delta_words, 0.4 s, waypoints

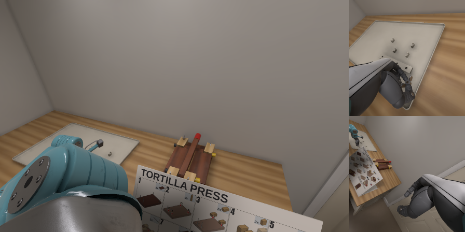R 427 30 -75, 0 100 0, 0 0 100, 17, tips 15 24 124, 15 69 125, 7 44 74. L -318 574 461, 40 90 -16, 57 -38 -73, 3, tips 18 -33 106, 18 -59 108, 7 -44 67. Base. Head 60 31. Camera 614, 0 52 86, 100 0 0

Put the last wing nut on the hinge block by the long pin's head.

R right 1 open 1t500500500i500500500m500500500 L right 100 up 57 away 33 tipnear 28 cw 6 tipright 16 close 3t500497498i501505497m500500497 B500500500
